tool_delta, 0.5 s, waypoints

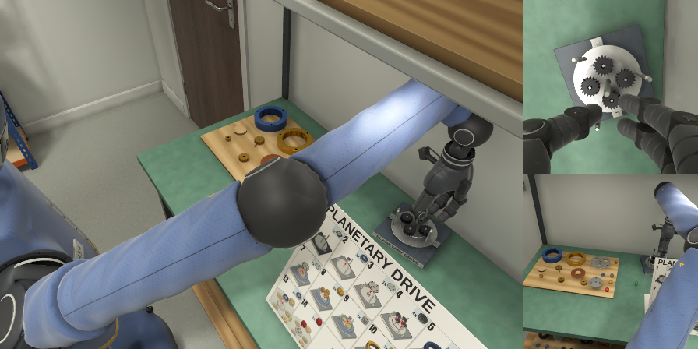R 390 736 589, 1 100 0, 90 -1 43, 17, tips 0 -21 176, 15 18 178, -15 18 178. Base. Camera 844, -1 71 71, 100 2 0

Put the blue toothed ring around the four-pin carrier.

R499501478500500500502t500500501i500502500m500501500 B500500500
